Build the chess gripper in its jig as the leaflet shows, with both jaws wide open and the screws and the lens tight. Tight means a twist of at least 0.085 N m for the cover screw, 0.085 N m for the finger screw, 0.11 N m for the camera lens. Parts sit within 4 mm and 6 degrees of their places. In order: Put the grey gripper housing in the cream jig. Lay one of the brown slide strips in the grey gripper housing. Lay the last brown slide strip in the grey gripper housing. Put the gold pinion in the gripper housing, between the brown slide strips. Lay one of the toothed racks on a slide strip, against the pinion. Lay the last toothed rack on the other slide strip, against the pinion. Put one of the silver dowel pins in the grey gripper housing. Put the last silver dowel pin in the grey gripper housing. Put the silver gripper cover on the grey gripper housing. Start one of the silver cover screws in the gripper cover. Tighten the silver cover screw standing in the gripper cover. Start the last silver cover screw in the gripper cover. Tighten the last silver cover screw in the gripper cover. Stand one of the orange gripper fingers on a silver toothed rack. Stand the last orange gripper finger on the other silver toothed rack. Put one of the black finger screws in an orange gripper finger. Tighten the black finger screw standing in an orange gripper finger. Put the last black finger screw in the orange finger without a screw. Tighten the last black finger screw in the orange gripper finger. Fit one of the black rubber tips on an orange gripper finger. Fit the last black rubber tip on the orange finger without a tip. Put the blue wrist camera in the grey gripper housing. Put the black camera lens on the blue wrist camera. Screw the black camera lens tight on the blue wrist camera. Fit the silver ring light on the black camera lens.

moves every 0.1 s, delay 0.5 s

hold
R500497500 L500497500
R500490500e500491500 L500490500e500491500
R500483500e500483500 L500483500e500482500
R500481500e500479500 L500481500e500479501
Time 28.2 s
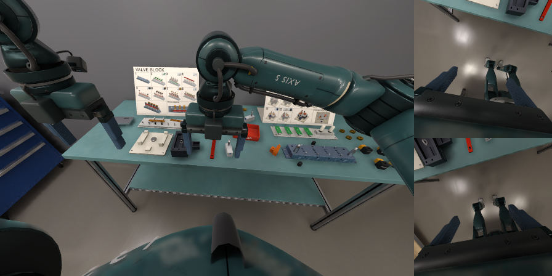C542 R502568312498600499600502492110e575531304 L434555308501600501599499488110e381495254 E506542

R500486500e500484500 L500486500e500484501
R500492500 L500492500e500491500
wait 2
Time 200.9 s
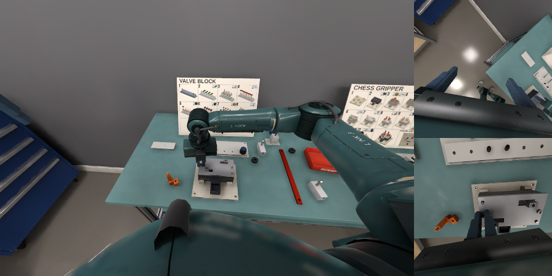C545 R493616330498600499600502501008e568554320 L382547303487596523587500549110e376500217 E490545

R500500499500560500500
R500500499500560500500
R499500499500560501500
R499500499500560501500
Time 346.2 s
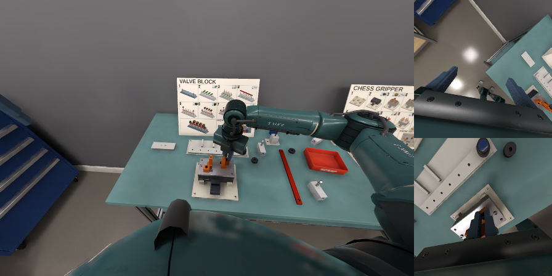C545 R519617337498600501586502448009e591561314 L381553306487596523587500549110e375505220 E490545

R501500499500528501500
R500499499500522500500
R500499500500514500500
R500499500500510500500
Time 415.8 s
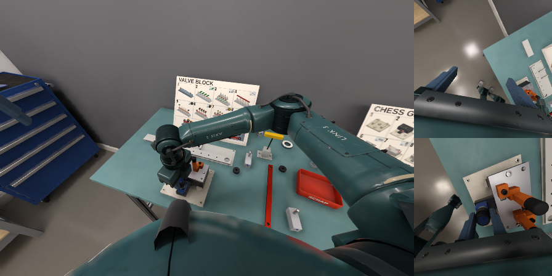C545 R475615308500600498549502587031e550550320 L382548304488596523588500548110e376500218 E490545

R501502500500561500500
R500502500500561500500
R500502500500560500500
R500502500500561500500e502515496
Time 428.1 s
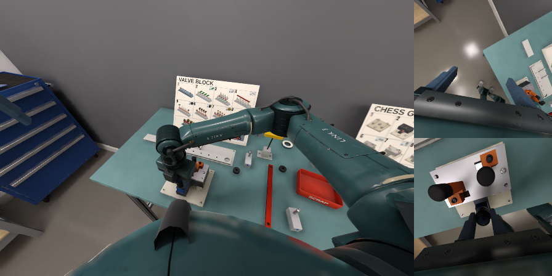C545 R477615309498600500588501452031e551552320 L382548304488596523588500548110e376500218 E490545

R499500501501559501500
R500500500500559501500
R500500500500560500500
R500500500500560500500
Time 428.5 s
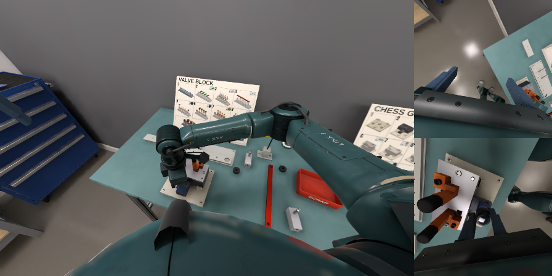C545 R479615309499600501529501404031e551556319 L382548304488596523588500548110e376500218 E490545

R499500500501560500500
R500500500500560500500e498516494
R499500500500560500500
R499500500500558500500
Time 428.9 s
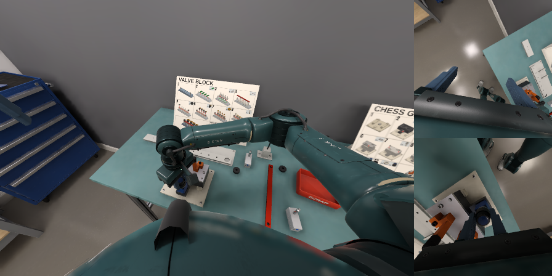C545 R479615307500600501435501424031e552560318 L382548304488596523588500548110e376500218 E490545

R499500500500547500500
R500500500500534500500
R500500500500518500500
R500500500500507500500
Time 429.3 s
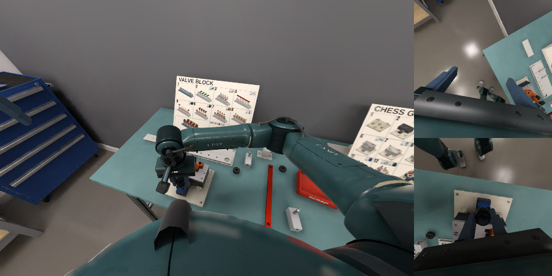C545 R478615306501600501400501504031e552566316 L382548304488596523588500548110e376500218 E490545

hold
hold
R500500500500487500507
R500500500500473500500
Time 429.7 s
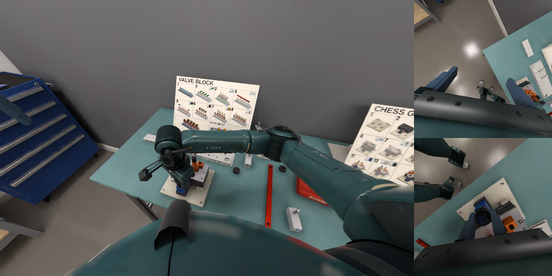C545 R476615305502600500423502564031e551571314 L382548304488596523588500548110e376500218 E490545

R500500500500458500500
R500501500500447500500
R501500501500442500500
R501500500500441500500
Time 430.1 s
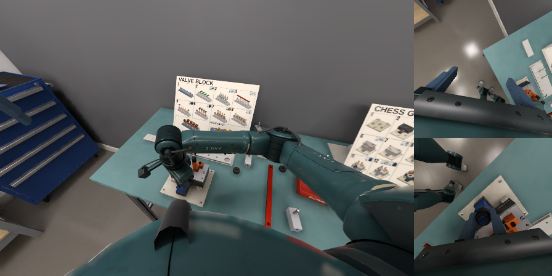C545 R476615305502600499431502572031e551571314 L382548304488596523588500548110e376500218 E490545

R500500500500440500500
R500500500500440500500
R501500500500440500500
R501500500499441500500
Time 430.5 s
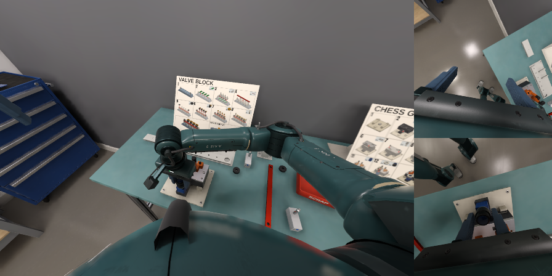C545 R477615306502600501402502522038e551567316 L382548304488596523588500548110e376500218 E490545

R500500501500440500500
R499500501500441500500
R499499500500440500500
R500500499500440500500
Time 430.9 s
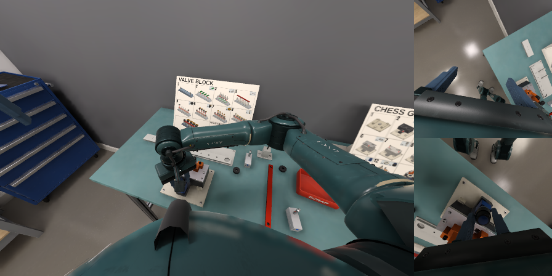C545 R479615307501600502422502438038e551562318 L382548304488596523588500548110e376500218 E490545

R500500500500441500500
R500500501500443500500
R500500501500453500500
R500500500500467500490
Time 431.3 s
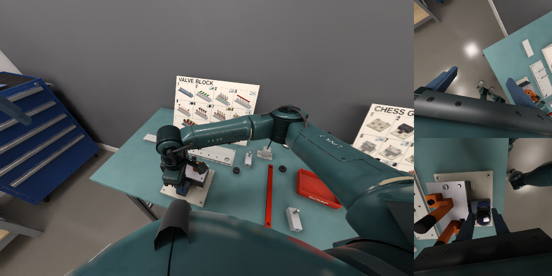C545 R479615308499600502488502401038e551557319 L382548304488596523588500548110e376500218 E490545

R500500500500492500500
R500500500500517500500
R500500500500538500500
R500500500500549500500
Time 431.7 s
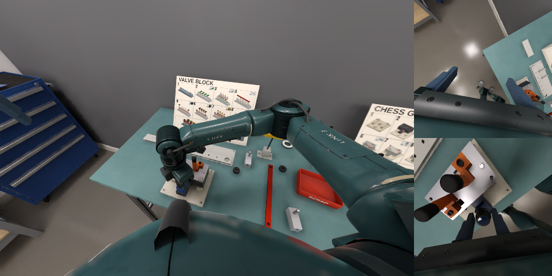C545 R477615309498600501576502435038e551553320 L382548304488596523588500548110e376500218 E490545

R500500500500554500500
R499500500500555501500
R499500500500555501500
R500500500500555500500
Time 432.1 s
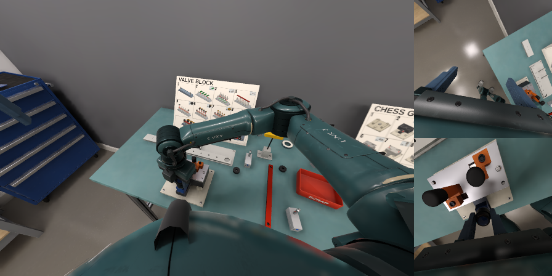C545 R477615309498600501585502447031e551552320 L382548304488596523588500548110e376500218 E490545

R500500500500554500500
R500500500500554500500
R500500500501555500500
R499500500501554500500
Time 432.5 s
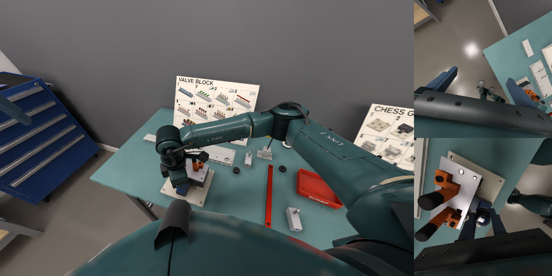C545 R478615309499600501534502406031e551555319 L382548304488596523588500548110e376500218 E490545

R499500501500544500500
R500500501500532500500
R500500501501517500500
hold
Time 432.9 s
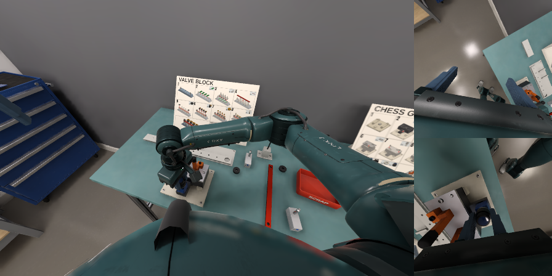C545 R479615307500600501455501411031e551560318 L382548304488596523588500548110e376500218 E490545

hold
R500500500500506500500
R500500500500513500500
R500500500500520500500
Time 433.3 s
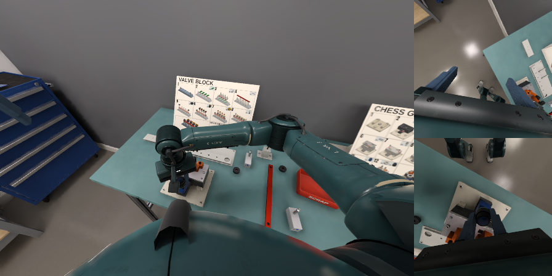C545 R478615306501600501406502466031e551563317 L382548304488596523588500548110e376500218 E490545

R500500500500526500500
R500500500500529500500
R500500501500530500500
R500500500500529500500
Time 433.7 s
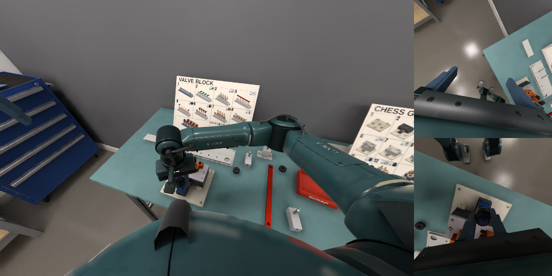C545 R478615306501600501403502474031e551564317 L382548304488596523588500548110e376500218 E490545

R500500500501529500500
R500500500501530500500
R500500501500530500500
R500500501500530500500
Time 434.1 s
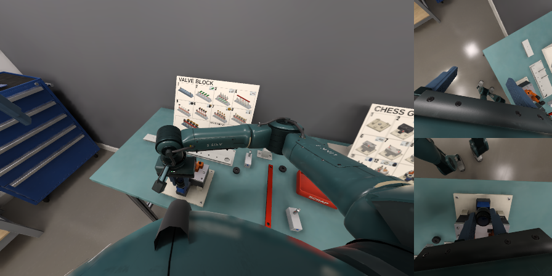C545 R478615306502600500401502510031e551566316 L382548304488596523588500548110e376500218 E490545

R500500500500496500500
hold
hold
hold
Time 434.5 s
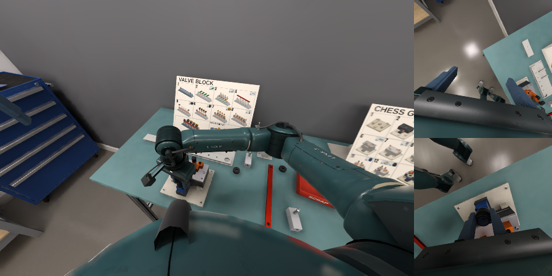C545 R477615305502600500414501552031e551569315 L382548304488596523588500548110e376500218 E490545

hold
R500500500500492500514
R500500500500483500507
R500500500500473500500
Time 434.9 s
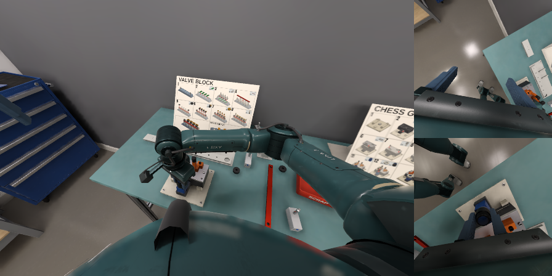C545 R477615305502600500419502559032e551569315 L382548304488596523588500548110e376500218 E490545

R501500499500466500500
R501500499500470500500
R500499500500479500490
R500500500500488500500
hold
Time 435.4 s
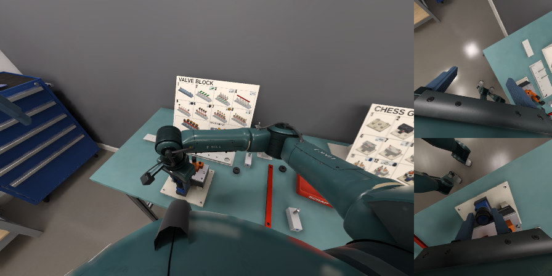C545 R477615305502600500412502548043e551568315 L382548304488596523588500548110e376500218 E490545

hold
R500500500500502500500
R500500500500512500500
R500500500500525500500
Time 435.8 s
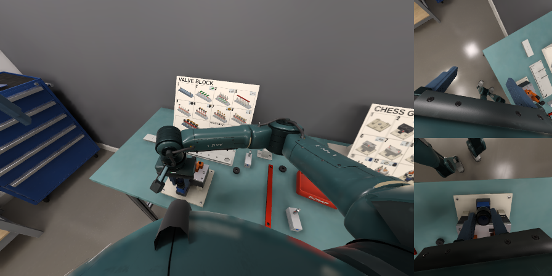C545 R478615305502600501401501511034e551566316 L382548304488596523588500548110e376500218 E490545

R500500500500541500500
R500500501500551500500
R500501501500546500500
R500501500500534500500
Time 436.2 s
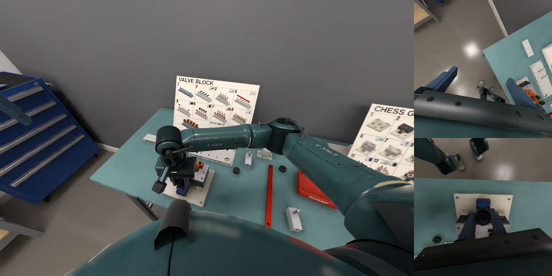C545 R478615305502600501400502505031e551565316 L382548304488596523588500548110e376500218 E490545

R500501500500519500500
R500501500500508500500
hold
hold
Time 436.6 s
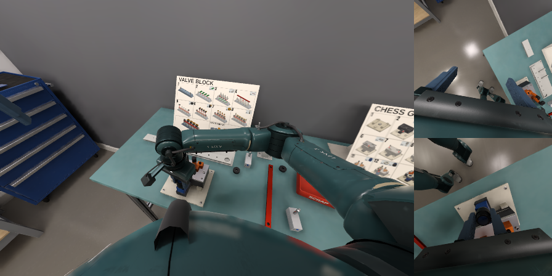C545 R477615305501600500412501547032e551569315 L382548304488596523588500548110e376500218 E490545

R500501500500500500515
R500501500500500500511
hold
hold
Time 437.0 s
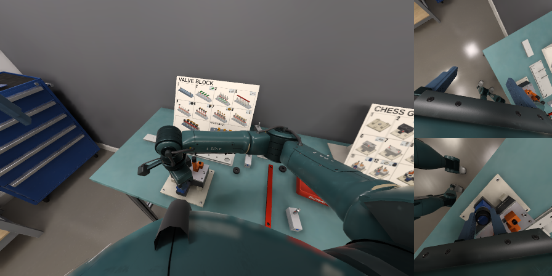C545 R476615305501600499439501579031e551571314 L382548304488596523588500548110e376500218 E490545

hold
hold
hold
hold
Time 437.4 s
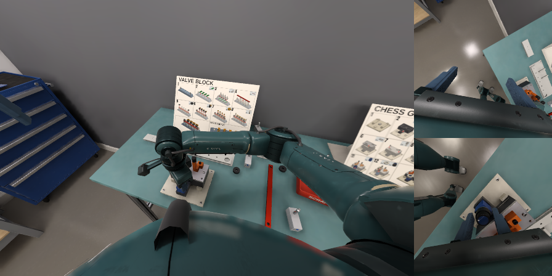C545 R476616305501600499439501579042e551571314 L382548304488596523588500548110e376500218 E490545

R500495500
R500490500
R500481500
R500474500
R501466500e498474510
R503463502500501499505e501463513
R509465509500503500500e508459512
R517469518499506500512e520460510
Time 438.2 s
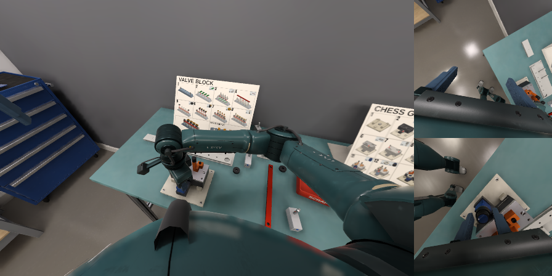C545 R476614305501600499439501579042e551571314 L382548304488596523588500548110e376500218 E490545

R528476528499510500500e529473505
R535481535500513500509e536483501
R538484537500514500500e537477499
R538484537500514500505e536477497
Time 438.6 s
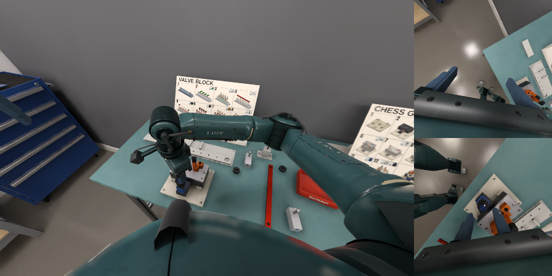C545 R476602306501600500439501580042e550560318 L382548304488596523588500548110e376500218 E490545

R539484537500515500500e534486494
R542486536500516500500
R545490532500516500500
R546496528500517499500
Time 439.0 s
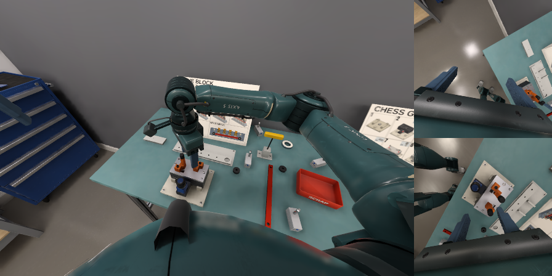C545 R487589317501600499451501587065e562548321 L382548304488596523588500548110e376500218 E490545

R547498527500518499500
R549499527500518500505
R549500526500518500500
R549501526500518499500
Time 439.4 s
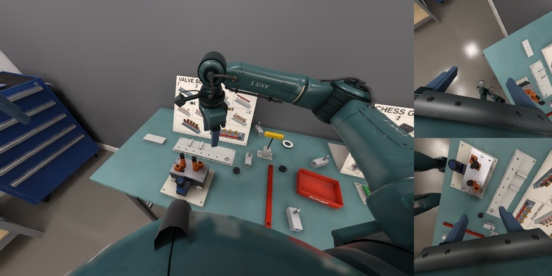C545 R502582331501600499469501595070e578541318 L382547304488596523588500548110e376500218 E490545

R549501525500518499497
R550501524501519500500
R551501524501519500500
R550502523500518500500
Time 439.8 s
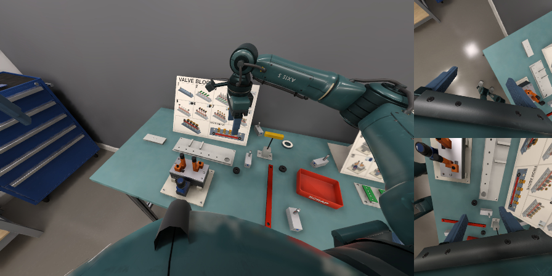C545 R522581344501600498495502600070e591541313 L382548304488596523588500548110e376500218 E490545

R547507521500516499500
R545514518500514499500
R543523514500512500500
R542530511501511500500
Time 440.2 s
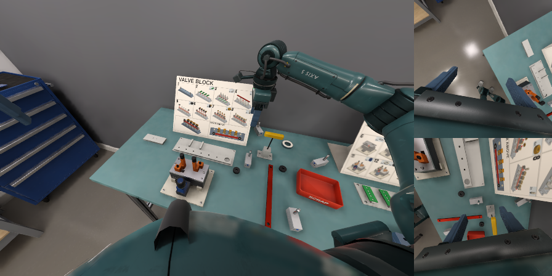C545 R545581357500600498525502597072e601541307 L382548304488596523588500548110e376500218 E490545

R540536508501510499500
R539539506500510499500
R538540506500509500500
R537540505501509500500
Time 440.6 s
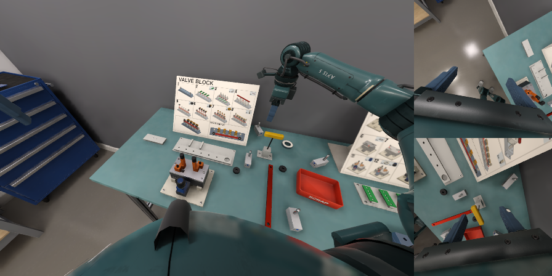C545 R566584367500600498548502588072e606541303 L382548304488596523588500548110e376500218 E490545

R536540504501509500500
R535540503500508500500
R526535503500506500500
R516528503500504499500
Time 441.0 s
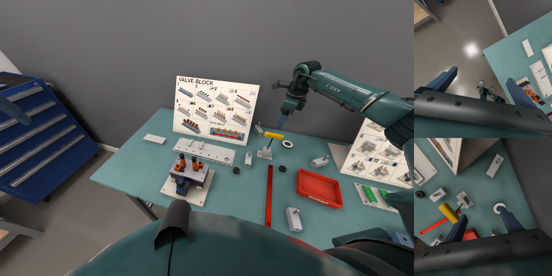C545 R584599371500600498561502579072e609546299 L382548304488596523588500548110e376500218 E490545

R508519502501502499500
R502512501
hold
R499502500500500500500
